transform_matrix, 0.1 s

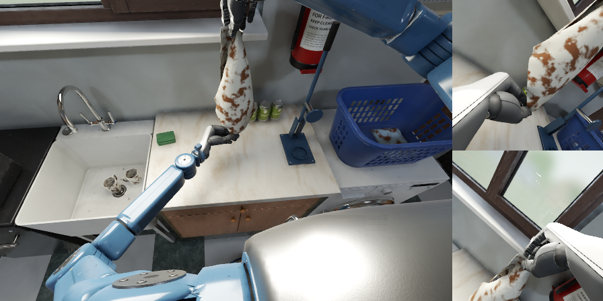R 764 111 1498, 30 7 -95, 93 20 31, 0, tips 20 60 177, 30 82 177, 5 80 179, -18 75 173, -39 78 155. L 700 87 1070, 17 -97 -18, -99 -17 1, 0, tips 17 -70 174, 27 -78 180, 3 -70 178, -18 -70 172, -40 -73 155. Camera 122 185 1791, 56 -5 -82, -9 -100 0
right matrix: -0.210 0.930 0.302 0.764 0.978 0.198 0.070 0.111 0.005 0.310 -0.951 1.498; gripper: 0.000; thumb: 0.020 0.060 0.177; index: 0.030 0.082 0.177; middle: 0.005 0.080 0.179; ring: -0.018 0.075 0.173; little: -0.039 0.078 0.155
left matrix: 0.039 -0.985 0.166 0.700 -0.175 -0.170 -0.970 0.087 0.984 0.008 -0.179 1.070; gripper: 0.000; thumb: 0.017 -0.070 0.174; index: 0.027 -0.078 0.180; middle: 0.003 -0.070 0.178; ring: -0.018 -0.070 0.172; little: -0.040 -0.073 0.155

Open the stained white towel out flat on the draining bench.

right matrix: -0.209 0.930 0.302 0.764 0.978 0.198 0.069 0.111 0.005 0.310 -0.951 1.498; thumb: 0.026 0.098 0.158; index: 0.029 0.064 0.171; middle: 0.006 0.066 0.172
left matrix: 0.038 -0.985 0.167 0.700 -0.176 -0.171 -0.970 0.087 0.984 0.008 -0.180 1.070; thumb: 0.025 -0.101 0.158; index: 0.027 -0.051 0.169; middle: 0.006 -0.059 0.173; ring: -0.018 -0.071 0.172
